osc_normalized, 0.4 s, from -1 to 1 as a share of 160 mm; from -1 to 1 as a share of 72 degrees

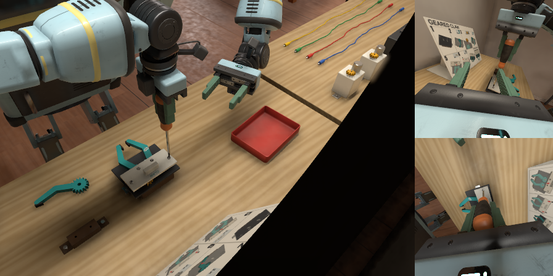R 378 123 211, 0 0 -100, 100 3 0, 29. L 396 261 197, 42 -91 0, -91 -42 -1, 60. Base. Camera 838 -115 688, -53 42 -74, 60 80 2

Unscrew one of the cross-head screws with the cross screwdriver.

[-0.005, -0.013, 0.001, 0.000, -0.003, -0.623, 1.00, 0.000, 0.000, 0.000, 0.000, 0.000, 0.000, -0.10, 0.000, 0.000, 0.000]
